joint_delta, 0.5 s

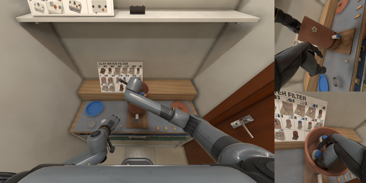R joints 37 18 -55 97 11 -90 102, 567 38 329, 1 32 -95, 84 -51 -17, 20, tips 17 21 124, 26 71 125, 6 44 74, -13 40 66. L joints -17 55 -52 131 -34 -52 40, 365 165 253, 34 30 -89, -81 58 -12, 20, tips 17 -21 124, 26 -72 125, 6 -44 74, -13 -40 66. Torso joints 925. Base. Head 0 50. Camera 127 0 875, 64 0 -77, 0 -100 0

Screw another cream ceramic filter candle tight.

R510560504524593610326497t500502500i500499500m500500500r500500501 L500499500499499501500501t500501500i500499500m500500500r500499499 B500500500 E501500
